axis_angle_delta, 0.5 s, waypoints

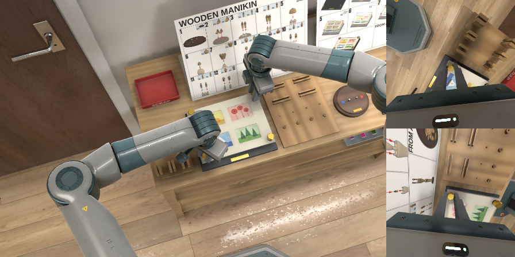R 714 -154 59, 0 0 -100, -100 -4 0, 21. L 557 60 60, 1 0 -100, 78 62 1, 21. Base. Camera 218 136 1233, 35 -5 -94, -28 -96 -5

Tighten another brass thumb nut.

right rotation: 0.50 0.21 0.84 0.2; gripper: 3.6
left position: 0.0 0.0 0.0; gripper: 3.6
base: 0.0 0.0 0.0
